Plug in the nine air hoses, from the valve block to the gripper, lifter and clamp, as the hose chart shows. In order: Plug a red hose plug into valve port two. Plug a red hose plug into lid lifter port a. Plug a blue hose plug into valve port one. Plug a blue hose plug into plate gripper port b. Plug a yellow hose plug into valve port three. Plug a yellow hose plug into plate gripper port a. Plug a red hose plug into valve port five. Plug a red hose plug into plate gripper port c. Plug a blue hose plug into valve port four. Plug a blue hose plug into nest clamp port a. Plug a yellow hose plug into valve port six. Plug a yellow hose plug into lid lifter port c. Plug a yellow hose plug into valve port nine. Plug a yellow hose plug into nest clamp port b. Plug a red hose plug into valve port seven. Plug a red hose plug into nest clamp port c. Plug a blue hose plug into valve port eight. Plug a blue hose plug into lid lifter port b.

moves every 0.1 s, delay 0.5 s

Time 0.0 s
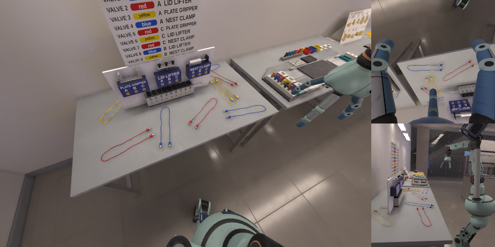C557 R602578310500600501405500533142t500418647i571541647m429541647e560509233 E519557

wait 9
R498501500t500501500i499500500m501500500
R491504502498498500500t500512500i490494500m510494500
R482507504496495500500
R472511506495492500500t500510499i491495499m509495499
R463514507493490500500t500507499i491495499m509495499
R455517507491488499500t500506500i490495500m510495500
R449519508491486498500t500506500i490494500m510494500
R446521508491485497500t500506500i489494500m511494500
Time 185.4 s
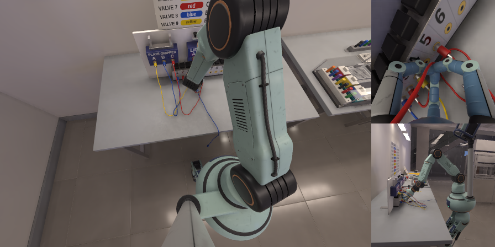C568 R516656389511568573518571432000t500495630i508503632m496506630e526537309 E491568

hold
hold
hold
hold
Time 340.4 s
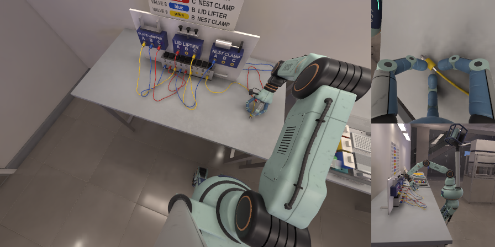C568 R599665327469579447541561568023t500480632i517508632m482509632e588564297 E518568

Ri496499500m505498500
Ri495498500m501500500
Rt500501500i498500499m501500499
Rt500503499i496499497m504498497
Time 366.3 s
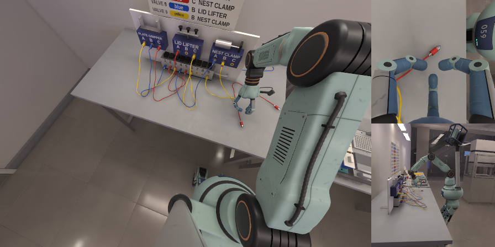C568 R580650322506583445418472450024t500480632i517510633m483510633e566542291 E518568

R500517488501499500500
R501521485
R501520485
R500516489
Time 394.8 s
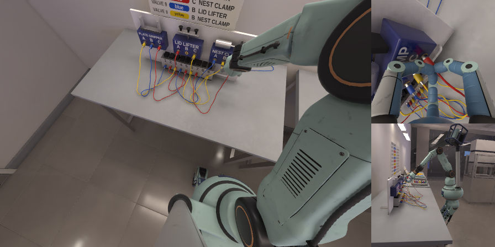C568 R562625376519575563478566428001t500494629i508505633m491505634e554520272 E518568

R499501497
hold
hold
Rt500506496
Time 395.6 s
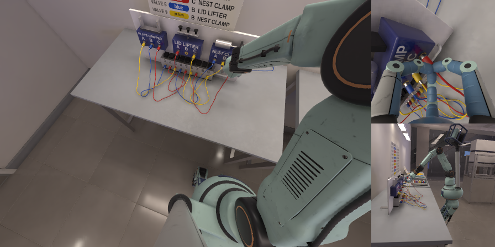C568 R561626374519575563478566428000t500492630i507502634m491502634e553520270 E518568

Ri510508500m491509499
R500499500t500491502i510507501m490508501
Ri504503501m496503501
Rt500499500
Rt500501500m501499500
hold
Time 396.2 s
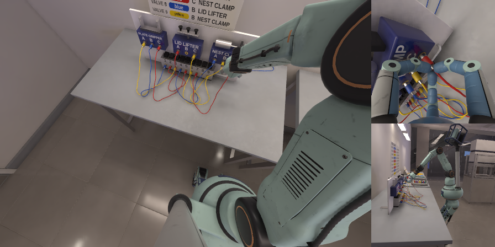C568 R561626374519575563478566428011t500485631i511506631m488506632e553520270 E518568

hold
R500500501
hold
R500499499
R500497497
R499493495
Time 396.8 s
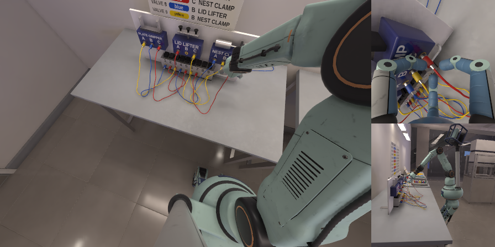C568 R561625374520575563478566428025t500480633i518511633m483510633e553520270 E518568

R498491494
R497490492
R497491491
R498494494
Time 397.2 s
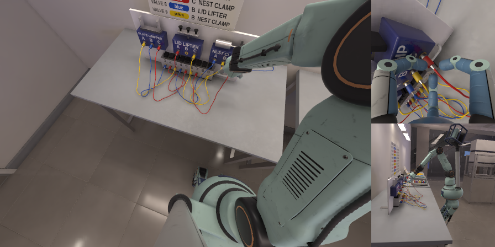C568 R561625373520575563478566428024t500480633i518510633m483510633e553520270 E518568

hold
hold
R497496492t500497500i502501500m497502500
R494493481
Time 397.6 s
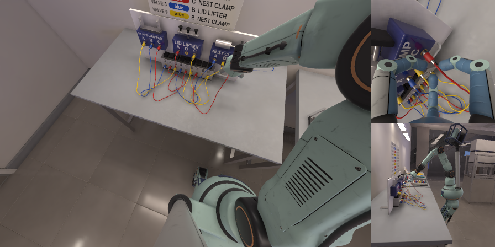C568 R560621370520575563478566428024t500480633i518510633m483510633e553517267 E518568

R494492470500501500500
R500494465499502500500
R519500469498506499500
R538508479497510498500
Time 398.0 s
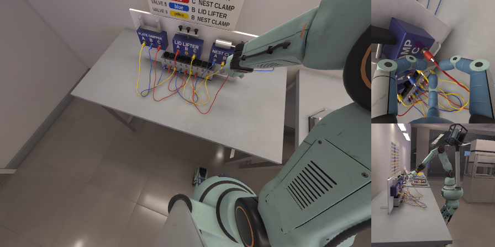C568 R560620369520575563478566428024t500480633i518510633m483510633e553516265 E518568

R548513497496511498500
R551514512496511498500
R549515523498511498500
R547515528499510498500
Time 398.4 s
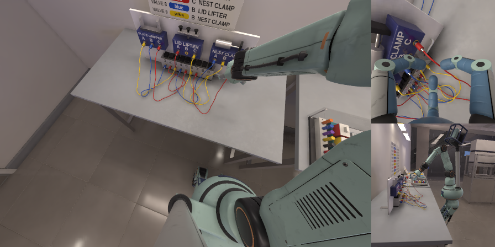C568 R559617356521575562477566428030t500477633i519511633m480512633e553511255 E518568

R545515530500509498500
R545515532500508498500
R544515533501508498500
R544515534502507498500
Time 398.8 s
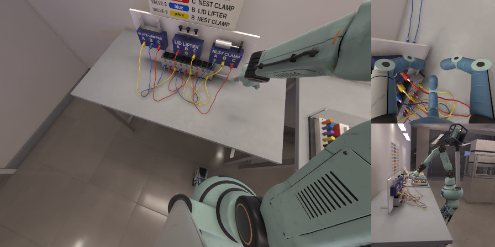C568 R581622356533577554467563430030t500477633i519512633m480512633e557513258 E518568

R542515536503506498500
R541516539504505498500
R538516541504504498500
R536515542505504498500
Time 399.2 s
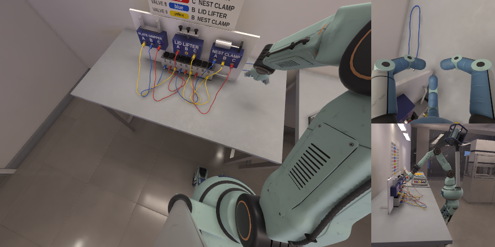C568 R601629369541577549459563434030t500477633i519511633m480512633e563522273 E518568

R535515544507504498500
R534514544508503497500
R530514539507502497500
R526514532507501497500
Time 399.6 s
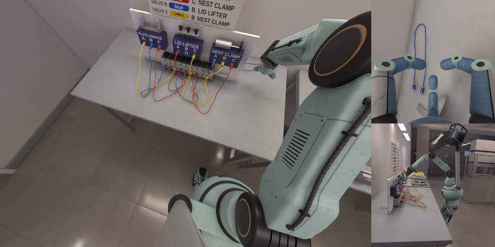C568 R619636385547575547455566440030t500477633i519511633m480512633e571536286 E518568

R520514525506501498500
R514514519
R510512513503500499500
R506509508
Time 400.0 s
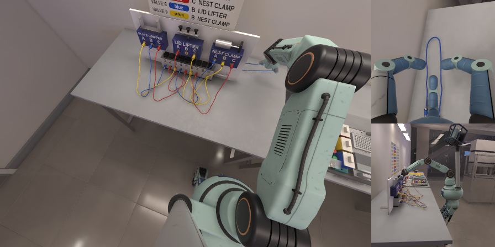C568 R635643403551569550453572448030t500477633i519512633m480512633e578556297 E518568

R503504504
R501501502
hold
hold
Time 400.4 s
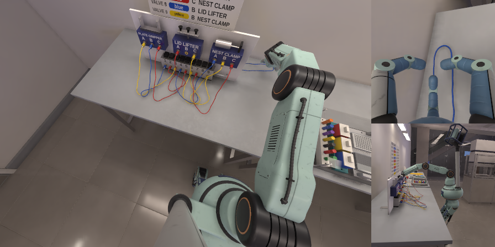C568 R643649412553566553454575453030t500477633i519512633m480512633e582574303 E518568

hold
Rt500509504i497499503m504498502
Rt500525507i498501514m503498514
Rt500541504i494500520m500499521
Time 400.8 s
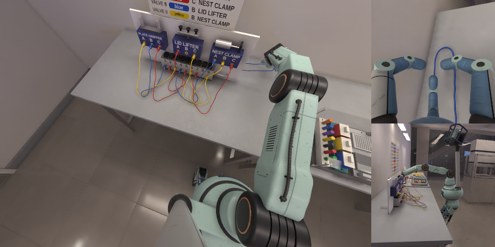C568 R644651414554565554454576455030t500477633i519512633m480512633e583579304 E518568

Rt500544495i496501517m504497518
Rt500533489i494499508
Rm506496502
Rt500504497m503498499
Rt500497503i496497496m504497496
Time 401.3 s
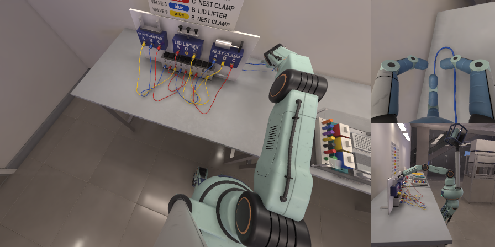C568 R644651414554564555454577455022t500486638i519512638m481511637e583579304 E518568

Rt500488508i496495485m504498485
Rt500476514i500496467m501500467
Rt500473513i504499460m498502460
Rt500482508i508503471m493505469
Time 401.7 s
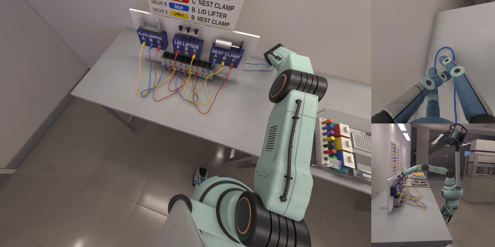C568 R644651414554564555454577455031t500531632i515513655m483509656e583579304 E518568

Rt500487506i503505481m497505482
Rt500492503i503503496m496503497
Rt500495501i502502497m498501498
R500502501t500496501
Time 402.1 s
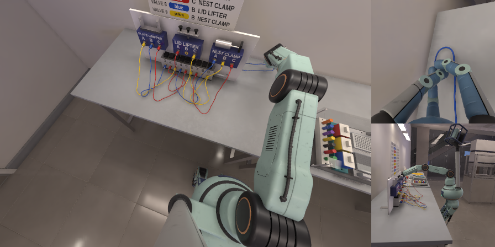C568 R644651414554564555454577455011t500521638i508506640m492504640e583579304 E518568

R503509503t500499500i501500498
R506516505500500499500
R507520506
R506520505
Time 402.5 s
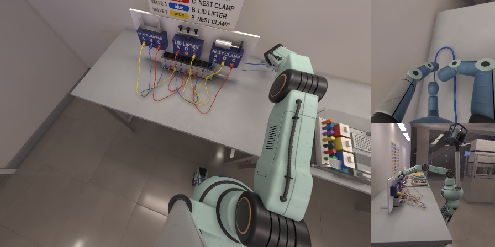C568 R644651414554564555454577455010t500504646i515509610m485509610e583579304 E518568

R504516503
R502511502
R501507501
R500506500
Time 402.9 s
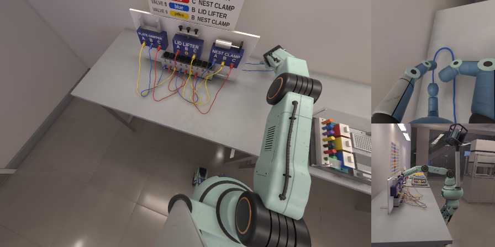C568 R645654415554564554455577454009t500500647i516509608m484509609e583584304 E518568

R500503500500500500500
hold
hold
hold
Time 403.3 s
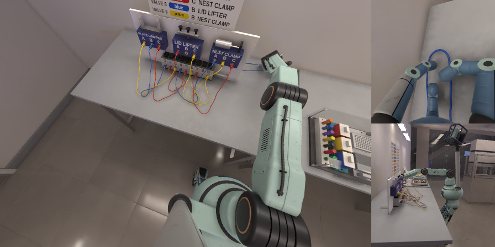C568 R647661416554564554455577454009t500500647i517509608m484509609e584594305 E518568

R500502500
R500503500
R500503500
R500502500
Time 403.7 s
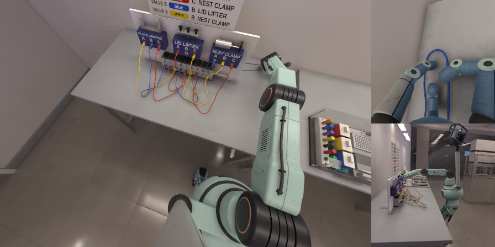C568 R647663416554564554455577454009t500500647i517509608m484509609e584596305 E518568

R499502495500501500500
R499503489500502500500
R499502480500504500500t500502499
R499502472499505500500
R499501462499507500500t500504498
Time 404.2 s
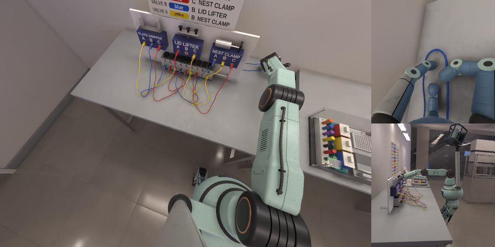C568 R647664416554564554455577454009t500500647i517509608m484509609e584597305 E518568

R498501455499508500500t500505497
R494502451499509501500t500506497
R491502450499510501500
R488502451499510500500t500506497
